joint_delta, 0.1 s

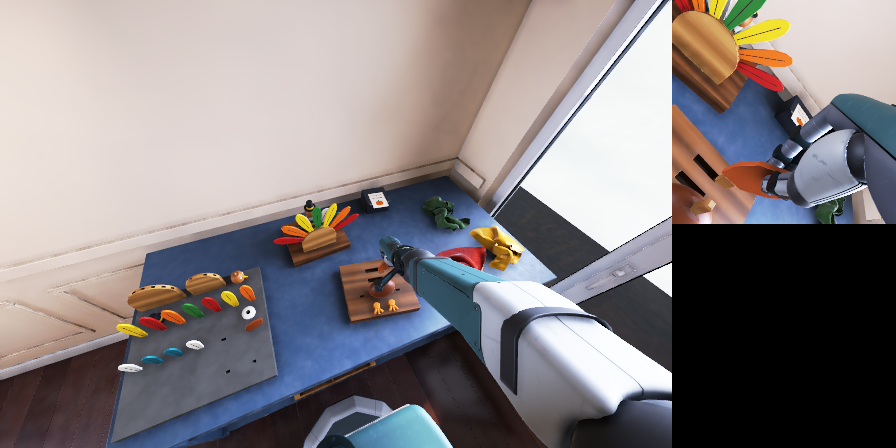R joints -71 21 118 -1 -17, 239 522 259, 20 6 -98, 11 99 8, 2, tips 16 39 125, 21 55 126, 4 56 125. Torso joints 667. Base. Head 70 50. Camera -32 246 855, 22 60 -77, 94 -34 0

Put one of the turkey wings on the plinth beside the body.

R499499501500500498t502512496i500492497m500496498 B517500499
